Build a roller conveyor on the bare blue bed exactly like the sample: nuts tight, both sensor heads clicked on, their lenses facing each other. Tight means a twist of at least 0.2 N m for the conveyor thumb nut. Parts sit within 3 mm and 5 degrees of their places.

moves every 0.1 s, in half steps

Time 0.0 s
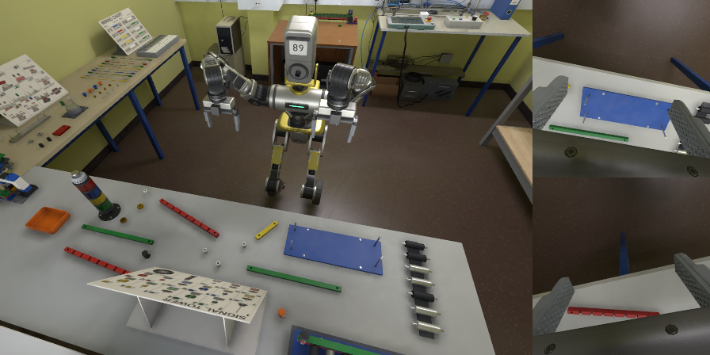C548 R451654458500600500597500475110e436619526 L551639419500600500597500475110e585618473

hold
R500496500 L500496500
R500484500e500486500 L500486500e500486500
R500470500e500468500 L500472500e503468499
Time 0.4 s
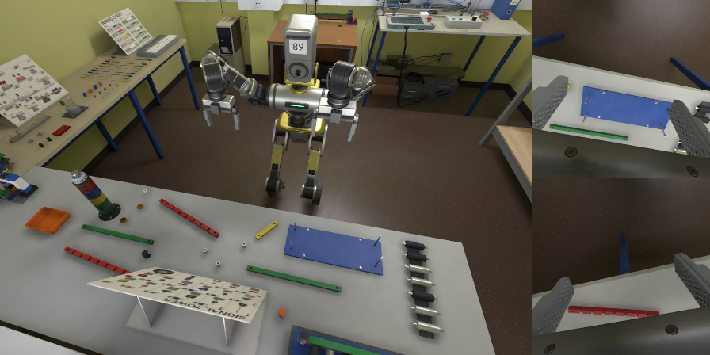C548 R451653458500600500597500475110e436618526 L551638419500600500597500475110e584617473

R500460500e500458500 L500458500e500460500
R500450500e503458499 L500448500e487458502
R500450500e503458499 L500452500e486458503
R500458500e501460498 L500458500e493460503
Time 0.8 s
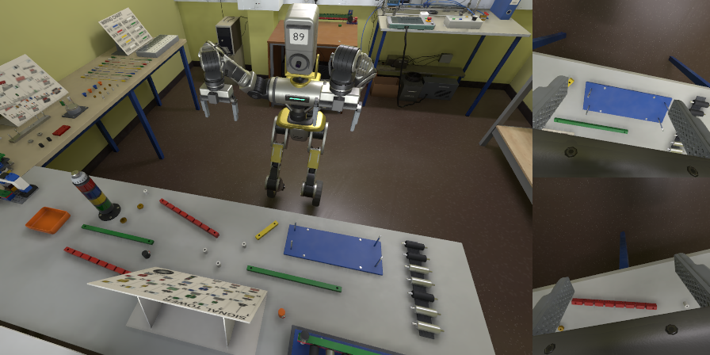C548 R451641458500600500597500475110e437608526 L551626419500600500597500475110e583608473

R500462500e500462500 L500462500e500460500
R500464500e500460500 L500462500e503460499
R500462500e500460500 L500460500e500460500
R500460500e500460500 L500460500e497460501
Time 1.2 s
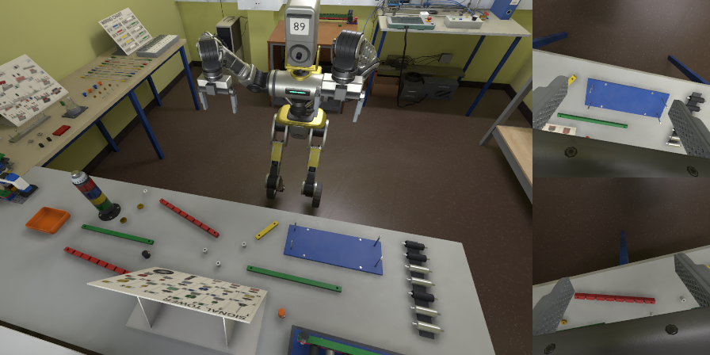C548 R451632458500600500597500475110e437599526 L551617419500600500597500475110e583599473

R500462500e500462500 L500462500e501462498
R500462500e500462500 L500462500e503462499
R500466500e497462501 L501466498e508464495
R500476500e495466501 L500476500e516464496
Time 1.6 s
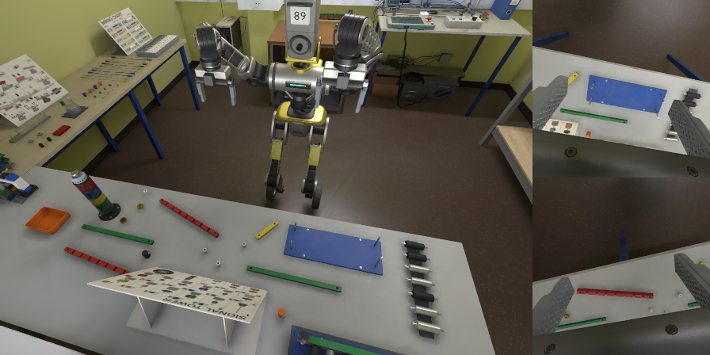C548 R451624458500600500597500475110e437591526 L551609419500600500597500475110e583591473

R500490500e496480502 L500490500e513478498
hold
hold
hold
hold
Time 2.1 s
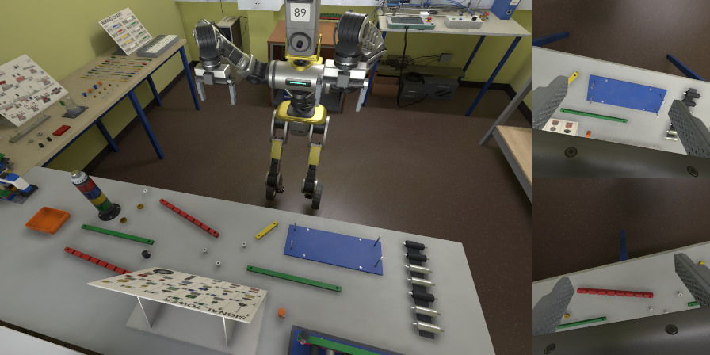C548 R451624458500600500597500475110e436588526 L551609419500600500597500475110e585588473

B502500499
B509500494
B519500488
B530499481
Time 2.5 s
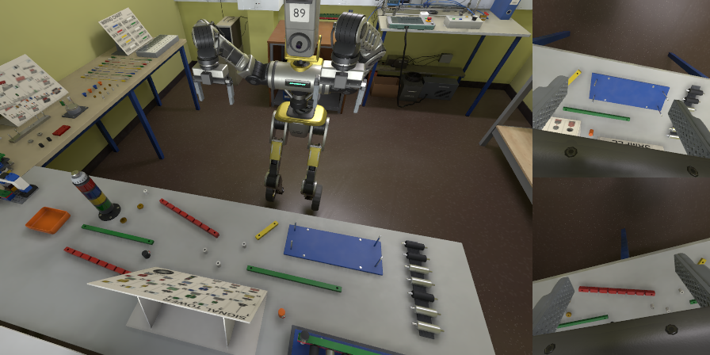C548 R450624457500600500596500474110e435588524 L549608416500600500597500474110e582588468

B540499475
L497502498 B548499469
R498500499 B555499465
B560498462
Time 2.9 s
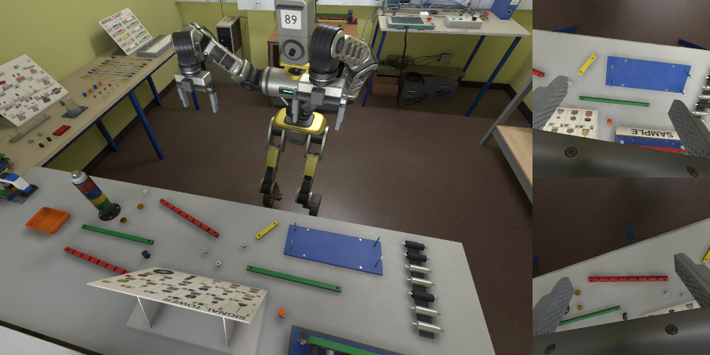C548 R435624445500600500593500464110e427588514 L529609395500600500594500465110e569588444

B563497459
B565497458
L497498501 B565497458
B563498459
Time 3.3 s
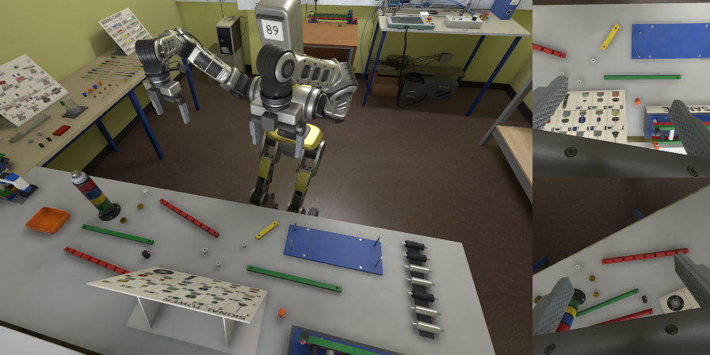C548 R413624432500600500588500452110e414588501 L500609370500600500588500453110e545588414

B560498461
B555498465
B548498469
B540499474
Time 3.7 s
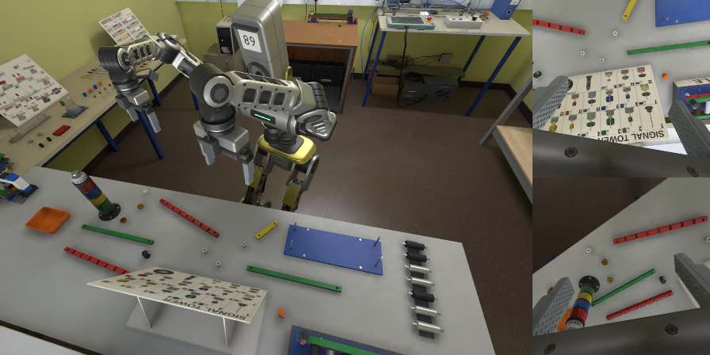C548 R392624423500600500582500443110e402588492 L472609351500600500582500443110e522588390

L503498502 B531500480
B521500487
L504498500 B510500493
R502498501
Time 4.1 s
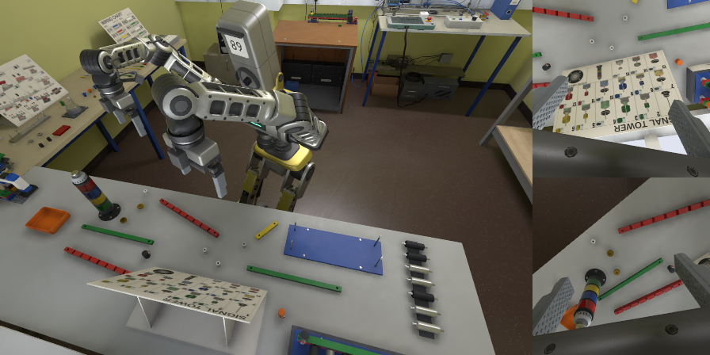C548 R384624420500600500579500439110e397588488 L461609344500600500580500440110e513588381

hold
hold
hold
hold
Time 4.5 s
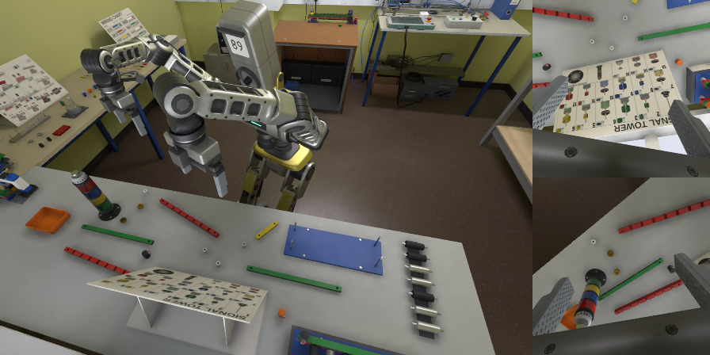C548 R385624420500600500579500439110e397588488 L461609345500600500580500440110e513588382

hold
hold
L498512496501500498500
L493538489502498497500
L487570478502496492500e500528469
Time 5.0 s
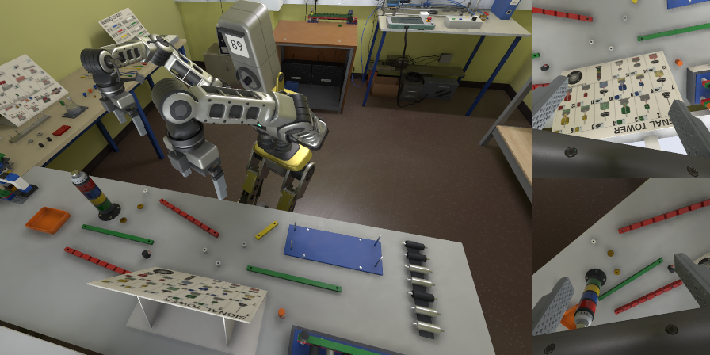C548 R385624420500600500579500439110e397588488 L461612344501600501580499440110e513589380

L483600471503494490500e498544457
L478628470502494489500e499556448
L478646478502494489500e504568444
L479652488501496494500e508576444
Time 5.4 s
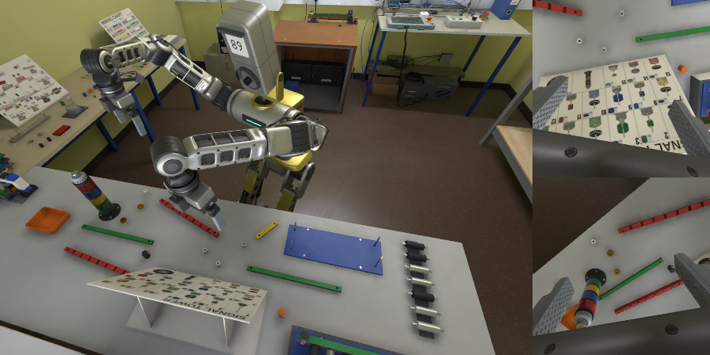C548 R385624420500600500580500439110e397588488 L456640338510599503582494444110e513601369

L480652495498498499500e512582449
L481642505498500503500e516584454
L483626513498500508500e519580460
L485604517496498511500e521572469
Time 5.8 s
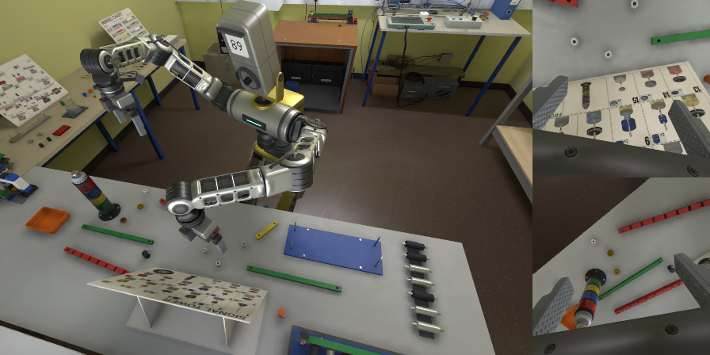C548 R385624420500600500579500439110e397588488 L452671339508600502583494445110e516620359

L487582518497498512500e521562477
L489558514498498511500e518548485
L494536510500498507500e512532491
L497516505500500504500
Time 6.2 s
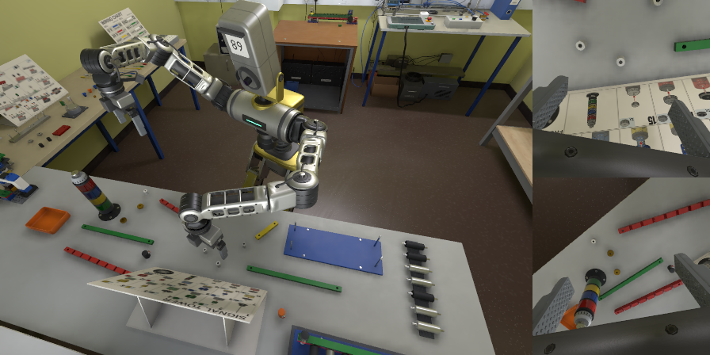C548 R385624420500600500579500439110e397588488 L450685342501600500584500446110e520631355

L499504502
hold
hold
L500518500500500500460
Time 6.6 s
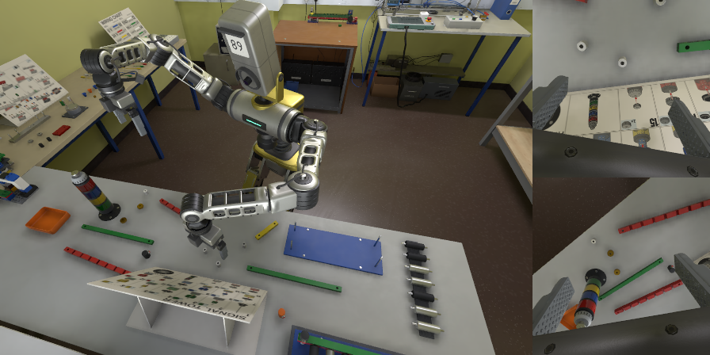C548 R385624420500600500579500439110e397588488 L449686342500600500584500446110e521631355

L500540500500500500460
L502564501500500500460
L503578499
L503586499
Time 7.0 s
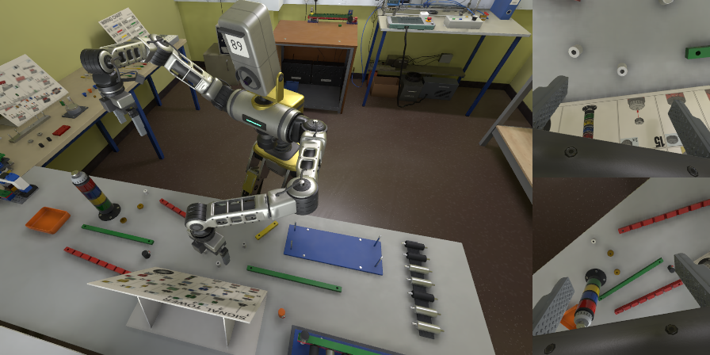C548 R385624420500600500579500439110e397588488 L450699342500600500584500446109e521637355

L501586498500500500460
L500576500500500500460
L500564500500500500467
L500550500
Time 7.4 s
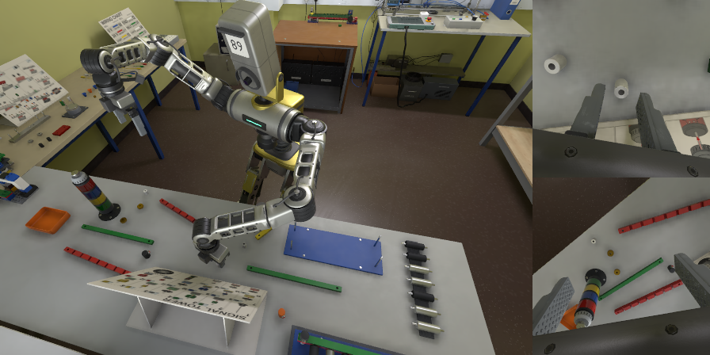C548 R385624420500600500579500439110e397588488 L450716342500600500584500446036e519645355

L500538500
L500520500
hold
hold
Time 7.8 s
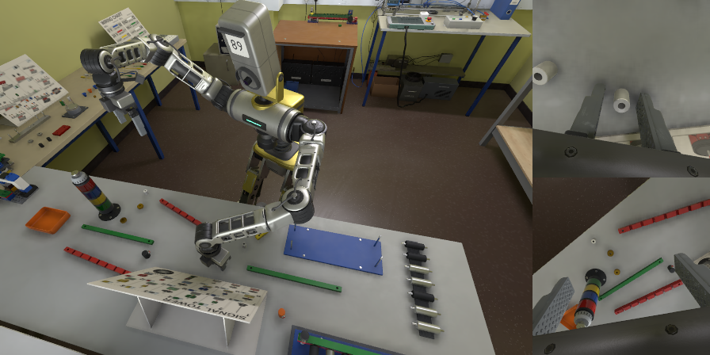C548 R385624420500600500579500439110e397588488 L450721342500600500584500446036e518648355

L500498500500500500465
hold
L500500500
hold
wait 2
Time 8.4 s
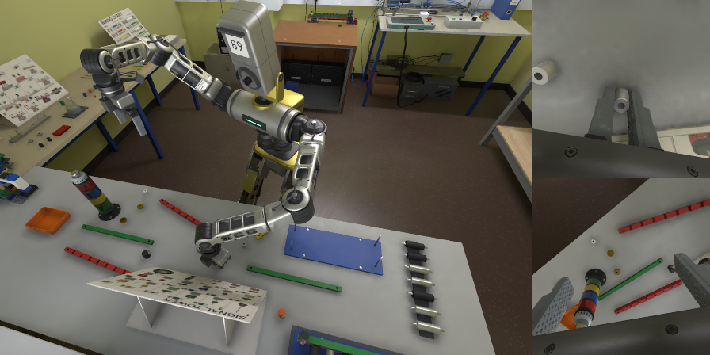C548 R385624420500600500579500439110e397588488 L450721342500600500584500446015e518648355

L500480500
L502454501
L507424500500498500500
L521410501500496500500
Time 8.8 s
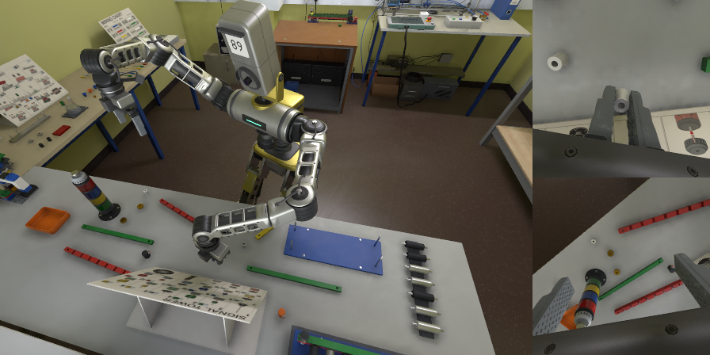C548 R385624420500600500579500439110e397588488 L451708342500600500585500447015e521643355

L559428498501488498500
L598460496501478498500e597470491
L617482496502474501500
L620490498502474501500
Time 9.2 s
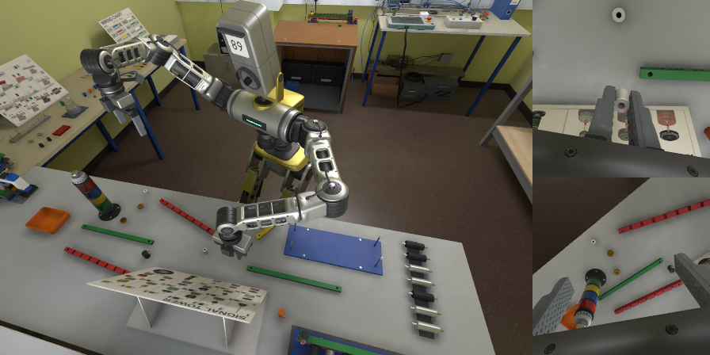C548 R385624420500600500579500439110e397588488 L469700341499600499591500459015e540637353

L620492498501474498500
L620492498501474498500
L621492496501474498500
L621492496501474498500
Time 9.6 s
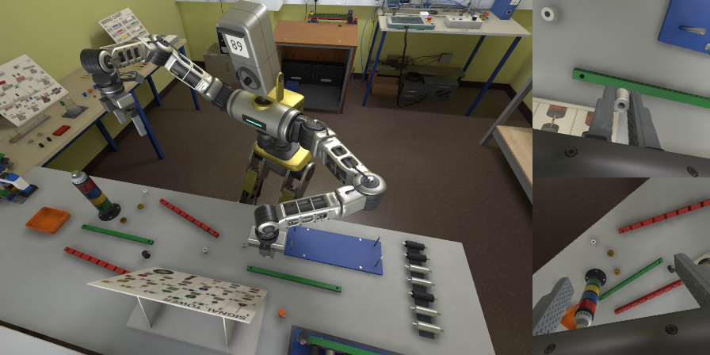C548 R385624420500600500579500439110e397588488 L499698341499600500598500480015e566637359

L620492498501474498500
L620492498501474498500
L621492496501474498500
L621490496501474498500
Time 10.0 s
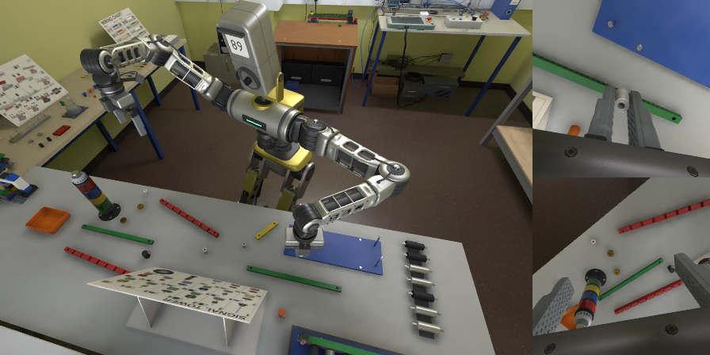C548 R385624420500600500579500439110e397588488 L526696340500600500600500500015e587641372

L619490497500474500500
L619492497500474500500
L619490497501474498500e549522577
L619490497501474498500e541524571
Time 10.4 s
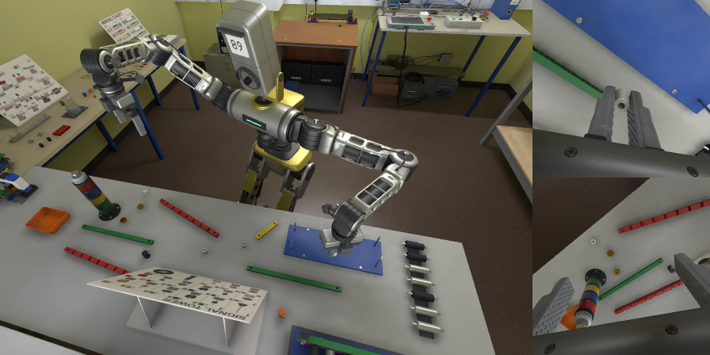C548 R385624420500600500579500439110e397588488 L550694340499600500598501518015e601645390

L619492497501474498500e532524566
L620492495501474498500
L615494495498476499500
L609498498499478497500
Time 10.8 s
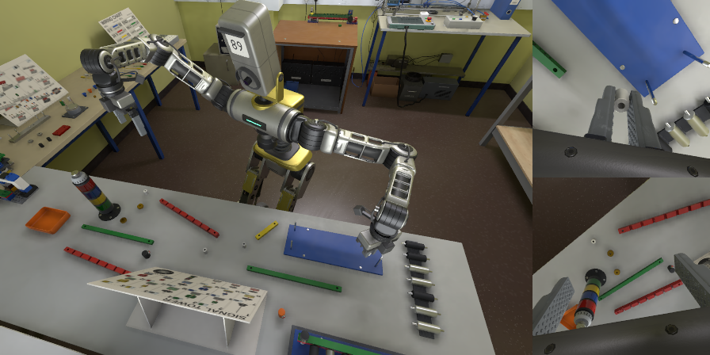C548 R385624420500600500579500439110e397588488 L579692339499600500592501539015e607649403

L584502500501482498500
L555506498500488500500
L525506497498494499500
hold
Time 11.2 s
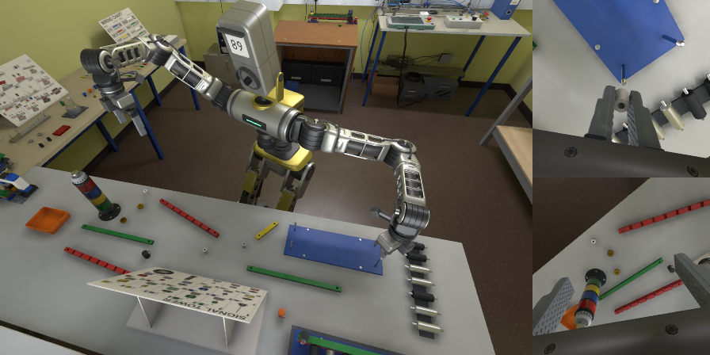C548 R385624420500600500579500439110e397588488 L589693339500600500589500546015e609649407

L500500500
hold
L500502500e498510499
L501514503
